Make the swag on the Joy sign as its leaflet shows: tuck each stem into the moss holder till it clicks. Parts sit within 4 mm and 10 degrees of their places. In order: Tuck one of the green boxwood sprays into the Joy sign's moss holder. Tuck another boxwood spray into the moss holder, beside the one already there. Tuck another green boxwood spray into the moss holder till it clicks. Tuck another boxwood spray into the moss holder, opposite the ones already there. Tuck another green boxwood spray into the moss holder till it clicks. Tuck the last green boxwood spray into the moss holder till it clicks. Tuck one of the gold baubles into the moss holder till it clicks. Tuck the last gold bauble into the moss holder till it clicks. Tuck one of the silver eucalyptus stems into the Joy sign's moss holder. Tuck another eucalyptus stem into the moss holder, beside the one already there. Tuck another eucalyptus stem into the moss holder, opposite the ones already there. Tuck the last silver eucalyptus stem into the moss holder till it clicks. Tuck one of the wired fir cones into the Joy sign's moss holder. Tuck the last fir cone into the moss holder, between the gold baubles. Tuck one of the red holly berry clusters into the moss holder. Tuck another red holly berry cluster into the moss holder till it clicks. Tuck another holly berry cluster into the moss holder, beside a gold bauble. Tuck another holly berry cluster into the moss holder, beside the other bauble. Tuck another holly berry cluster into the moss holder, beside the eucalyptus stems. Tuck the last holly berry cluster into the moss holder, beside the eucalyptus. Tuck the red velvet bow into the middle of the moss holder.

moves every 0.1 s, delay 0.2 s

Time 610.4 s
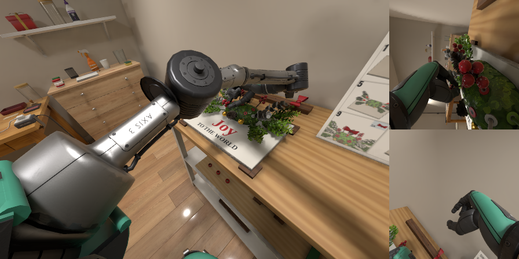C541 R544494364520587546534450580011t515529624i515565625m506544574r490540566l479539559e561492248 L523573367426567494532526409000t515464624i517445626m507456567r490458560l479459554e494525308 E534528

Lt500502500i499495500m500500503r500500502l500500502
Lt500501500m500500502r500502503l500501504
Lm500500502r500502504
Lm499500502r500501503l500501503
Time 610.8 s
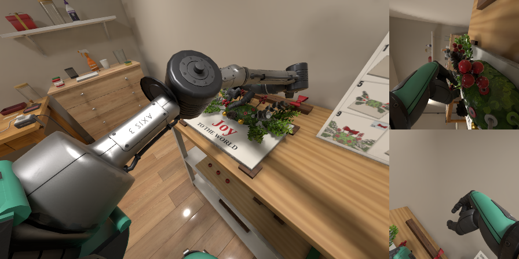C541 R544494364520587546534450580011t515529624i515565625m506544574r490540566l479539559e561492248 L523573367426567494532526409003t515466624i516440626m507456569r490459562l479460557e494525308 E534528

Lr500500502
Lm500500502r500500502
Lm500500502
Lm500500502
R501499499 L501498500m500500502
R506499494 L507492500
R512498489 L514486499500501499500t500503501i499497500m500500501
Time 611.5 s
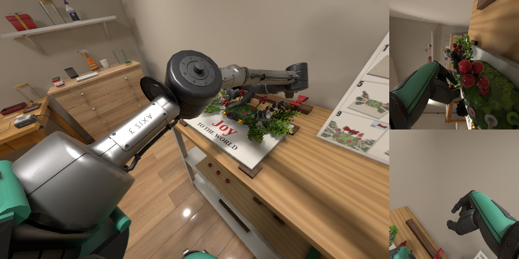C541 R544494364520587546534450580011t515529624i515565625m506544574r490540566l479539559e561492248 L523573367426567494532526409003t515466624i516440626m506457573r490460566l478461559e494525308 E534528

R522498483 L515480494501504496500t500505501i499495500
R529499478 L511477489501507492500t500505500
R535500474 L505478488501510489500
R537501473499499501500 L501483488501512486500
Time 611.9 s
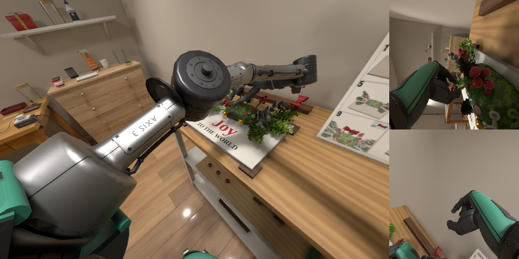C541 R552493358520586546534449579011t515529624i515565625m506544574r490540566l479539559e572491243 L529565365430571498528525408009t515470625i515436626m506456574r490460566l478461559e494520307 E534528

R537501473e536502472 L499486488500512485500
R535501475e530501473 L499487489499512485500e459482514
R528500480 L498486489498512485500e458486512
R521500485 L497487488498513485500
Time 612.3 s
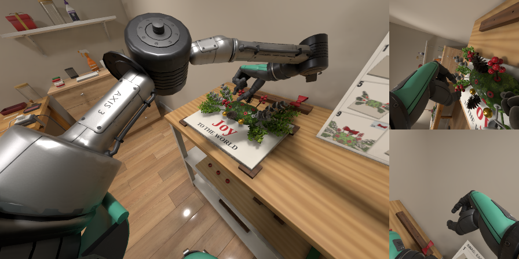C541 R566494348519586546533450580011t515529624i515565625m506544574r490540566l479539559e587492232 L530560361445583509518522404011t515472624i515435626m506456574r490460566l478461559e478509313 E534528

R511500492 L497487488497513485500
R504501497500500500500 L496489489496512486500
R500500500 L497488490496512486500
R500499500 L497488490495513486500
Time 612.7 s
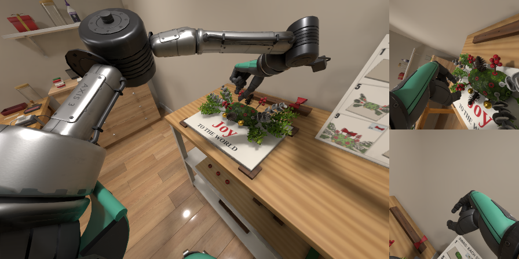C541 R574495343519587546533450580011t515529624i515565625m506544574r490540566l479539559e592493228 L531556357466593515504518402011t515472624i515435626m506456574r490460566l478461559e461506317 E534528

L497487489495513486500
L496488489494513486500
L497487488494511488500
L497487488495509490500e474501497
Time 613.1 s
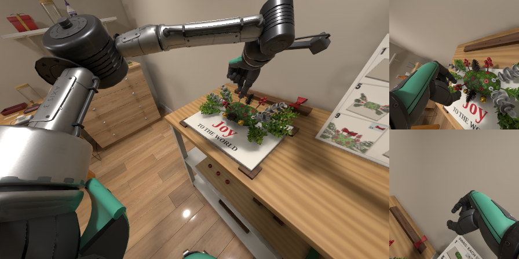C541 R574495343519587546533450580011t515529624i515565625m506544574r490540566l479539559e592493228 L530551352488598514488513401011t515472624i515435626m506456574r490460566l478461559e445507318 E534528

L499491492497506494500
hold
hold
hold
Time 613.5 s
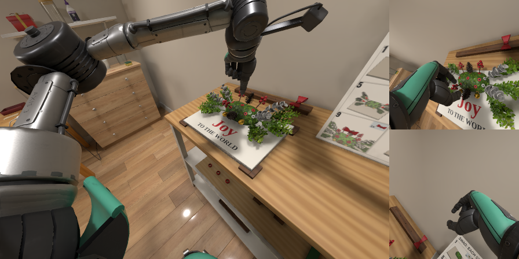C541 R574494343519587546533450580011t515529624i515565625m506544574r490540566l479539559e592493228 L530546348502600509479509403011t515472624i515435626m506456574r490460566l478461559e438506317 E534528

hold
hold
B501503498
B505511490
B511523478
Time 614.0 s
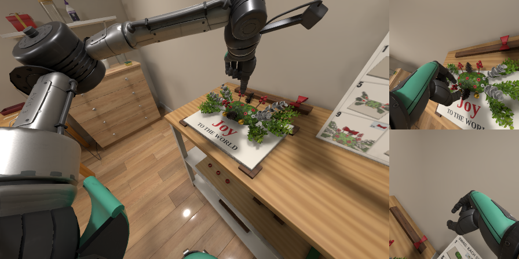C541 R574494343519586547533450580011t515529624i515565625m506544574r490540566l479539559e592493228 L530546348502600509479509403011t515472624i515435626m506456574r490460566l478461559e438506317 E534528

B517536468
B522545460
B526552453
B528556448
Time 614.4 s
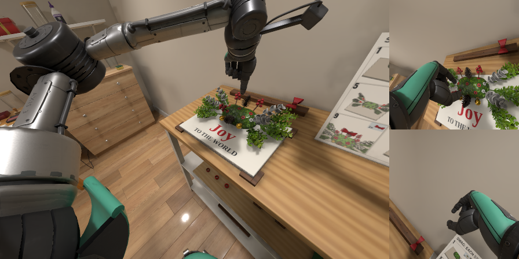C541 R574494343519586546533450580011t515529624i515565625m506544574r490540566l479539559e593493227 L530547348502600509479509403011t515472624i515435626m506456574r490460566l478461559e438506314 E534528

B529557447
B528554449
B525550454
B520542461
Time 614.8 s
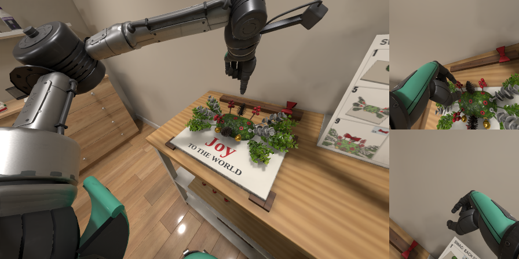C541 R574494343519587546533450580011t515529624i515565625m506544574r490540566l479539559e593493227 L530547348502600509479509403011t515472624i515435626m506456574r490460566l478461559e438506313 E534528

B515532471
B510520482
L501498497
hold
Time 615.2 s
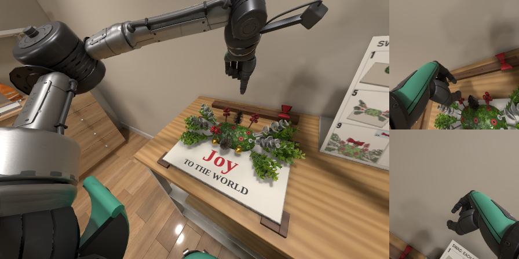C541 R574494343519587546533450580011t515529624i515565625m506544574r490540566l479539559e592493227 L530547348502600508479509403011t515472624i515435626m506456574r490460566l478461559e439506316 E534528

hold
hold
hold
hold
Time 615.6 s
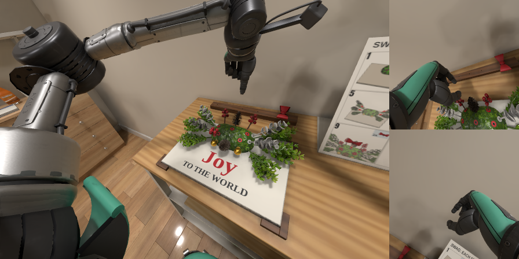C541 R574494343519586547533450580011t515529624i515565625m506544574r490540566l479539559e592493228 L530546348502600509479509403011t515472624i515435626m506456574r490460566l478461559e438506317 E534528

hold
hold
E496500
E477500
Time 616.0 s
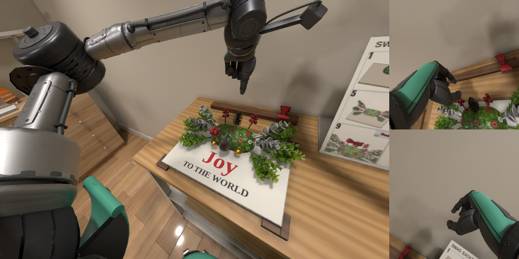C541 R574494343519587546533450580011t515529624i515565625m506544574r490540566l479539559e592493228 L530547348502600509479509403011t515472624i515435626m506456574r490460566l478461559e438506317 E534528

E446500
E411500
E385500
E374500
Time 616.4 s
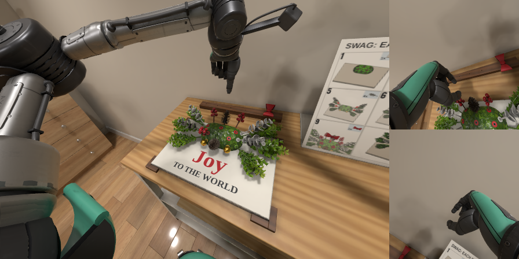C543 R545494356508587549514450585011t515529624i515565625m506544574r490540566l479539559e589492248 L501546352500600509501509400011t515472624i515435626m506456574r490460566l478461559e419506300 E521528

E382500
E407500
E443500
hold
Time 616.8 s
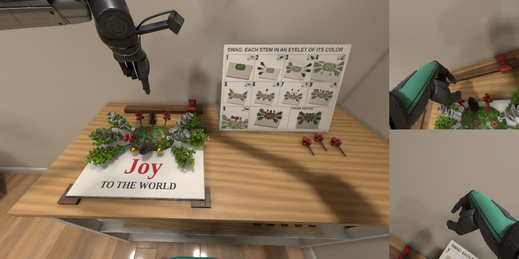C544 R484493363485587548475450583011t515529624i515565625m506544574r490540566l479539559e571492285 L446545339496600508545509411011t515472624i515435626m506456574r490460566l478461559e395505257 E493528

hold
hold
hold
hold
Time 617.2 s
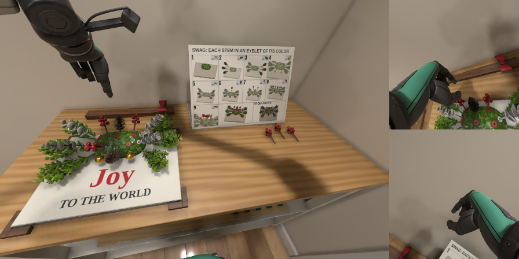C544 R476493362483587547470450581011t515529624i515565625m506544574r490540566l479539559e567492289 L440545336495600508550509414011t515472624i515435626m506456574r490460566l478461559e393505251 E490528

hold
R508504498
R518509496500499500500
R530515494498496500500
R538521494497493499500
R544527494496490498500e549522492
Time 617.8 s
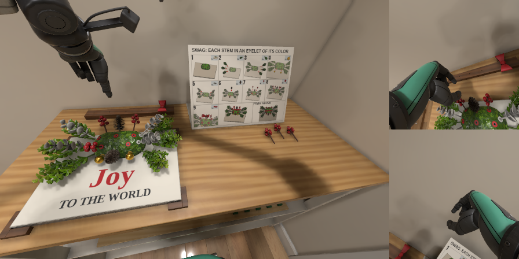C544 R481496361482586547469450581011t515529624i515565625m506544574r490540566l479539559e576495289 L440546336496600508550509414011t515472624i515435626m506456574r490460566l478461559e393505251 E490528

R547529494495487498500e550525488
R548529493494485498500e547527485
R548529493494484497500e542527483
R548530494494484497500
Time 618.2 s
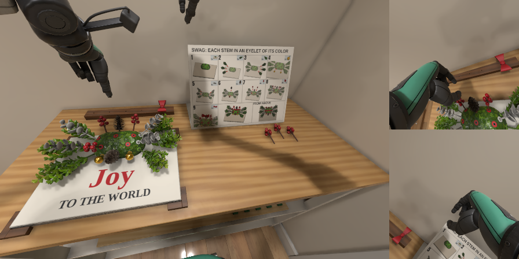C544 R501508357477590537454456577011t515529624i515565625m506544574r490540566l479539559e596505284 L440545336496600508550509414011t515472624i515435626m506456574r490460566l478461559e393505251 E490528

R548529494494484497500
R548530494495484496500
R547530494495485496500
R547530494495485495500
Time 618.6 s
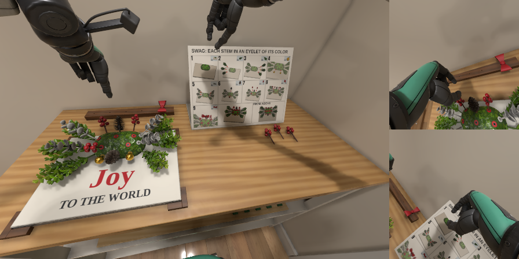C544 R521521355475593525435464567011t515529624i515565625m506544574r490540566l479539559e610516277 L440546336496600508550509414011t515472624i515435626m506456574r490460566l478461559e393505251 E490528

R548530494495484495500
R548529494496484495500
R547530493496484495500
R547530493496484495500
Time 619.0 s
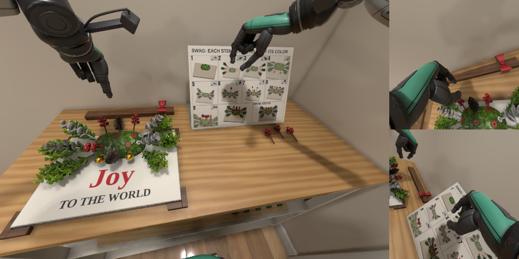C544 R538532352476596515422472555011t515529624i515565625m506544574r490540566l479539559e617524270 L440546336496600508550509414011t515472624i515435626m506456574r490460566l478461559e393505251 E490528

R547530493496484495500e506505492
R547530494497484494500
R546529494497485494500
R546530493497485494500
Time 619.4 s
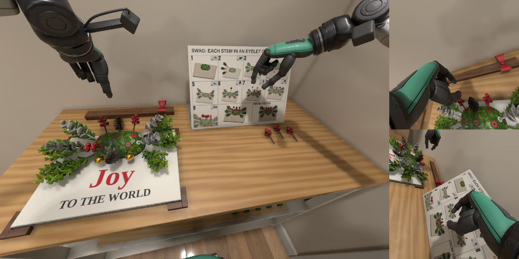C544 R561546348482598505408481534011t515529624i515565625m506544574r490540566l479539559e620527266 L440545336496600508550509414011t515472624i515435626m506456574r490460566l478461559e393505251 E490528

R546530492498485493500
R546530492499484493500
R546530493499484493500
R545531493499486494500
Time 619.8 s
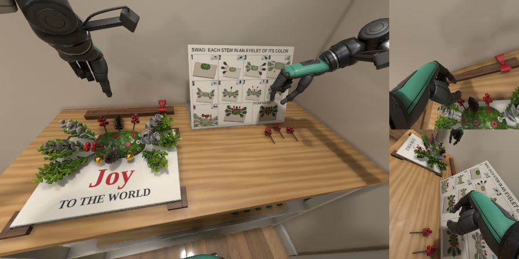C544 R578557346489599500402489517011t515529624i515565625m506544574r490540566l479539559e620529265 L440545336496600508550509414011t515472624i515435626m506456574r490460566l478461559e393505251 E490528

R543532493499489494500
R539531493499492496500e499501501
R532528494499496497500
R519523497
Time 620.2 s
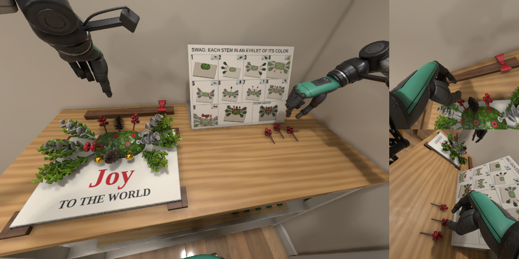C544 R597570343496600498400496498011t515529624i515565625m506544574r490540566l479539559e619531266 L440545336496600508550509414011t515472624i515435626m506456574r490460566l478461559e393505251 E490528

R508519498500499499500
R502511499
hold
hold
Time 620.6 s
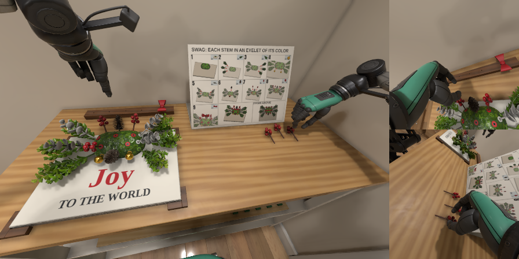C544 R604579342497600497400497495011t515529624i515565625m506544574r490540566l479539559e619532266 L440545336495600508550509414011t515472624i515435626m506456574r490460566l478461559e393505251 E490528

hold
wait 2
R498507500501500500500
R497514500502499500500
R498517500
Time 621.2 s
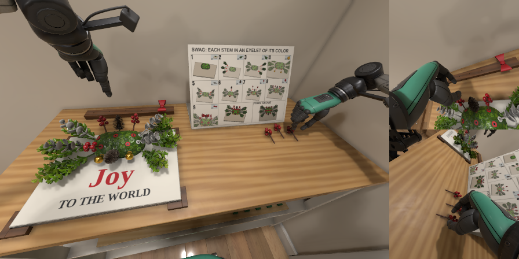C544 R604581342497600497400497495011t515529624i515565625m506544574r490540566l479539559e620532266 L440545336495600508550509414011t515472624i515435626m506456574r490460566l478461559e393505251 E490528

R499514500
R499510500
R500507500
R500504500
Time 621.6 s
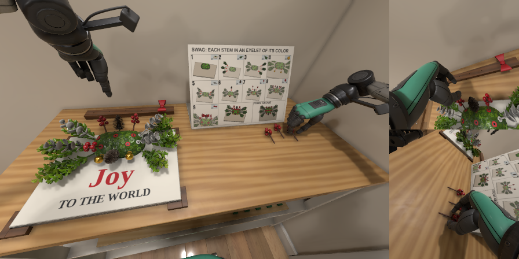C544 R603587342497600499400497494011t515529624i515565625m506544574r490540566l479539559e620534266 L440545336495600508550509414011t515472624i515435626m506456574r490460566l478461559e393505251 E490528

hold
hold
hold
hold
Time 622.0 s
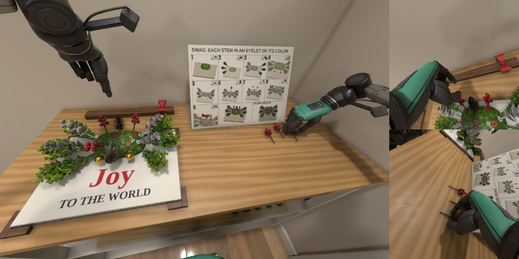C544 R603587342498600499400498494011t515529624i515565625m506544574r490540566l479539559e620534266 L440545336496600508550509414011t515472624i515435626m506456574r490460566l478461559e393505251 E490528

R500501500t500499500
R500500500t500502500i500497500
Rt500504500i500495500
hold
Rt500505500i501495500
Rt500504500i501495500
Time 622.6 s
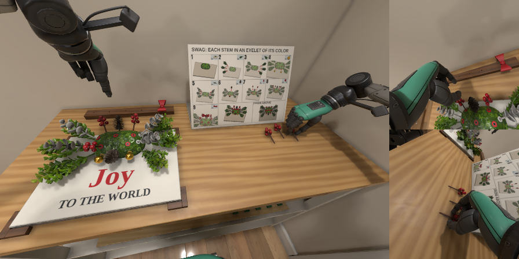C544 R603587342498600499400498494006t515531624i516560625m506544574r490540566l479539559e620534266 L440545336495600508550509414011t515472624i515435626m506456574r490460566l478461559e393505251 E490528

R500500500t500505500i501495500
Rt500505500i500495500
Rt500505500i500495500
Rt500506500i500495500
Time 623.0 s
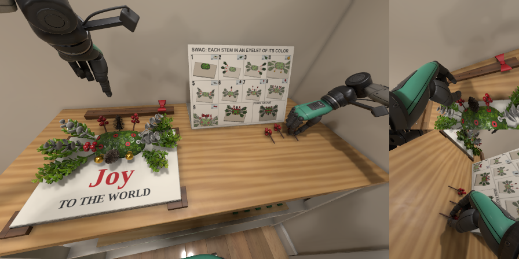C544 R603587342498600499400497494000t515535625i516555626m506544574r490540566l479539559e620534266 L440545336495600508550509414011t515472624i515435626m506456574r490460566l478461559e393505251 E490528

Rt500506499
Rt500503499i501496499
Rm500500499r500500499l500500499
Rm500500498r500500498
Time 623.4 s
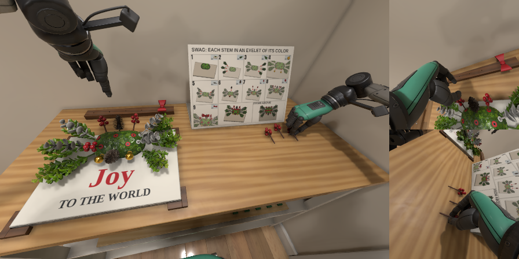C544 R603587342497600499400497494000t515537625i516553626m506544574r490540566l479539559e620534266 L440545336495600508550509414011t515472624i515435626m506456574r490460566l478461559e393505251 E490528

Rt500503499l500500498
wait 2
Rt500505498i500495498m500500498r500500499
R500499500t501506498m500500497r500501498l501500499
R500496500l501501498
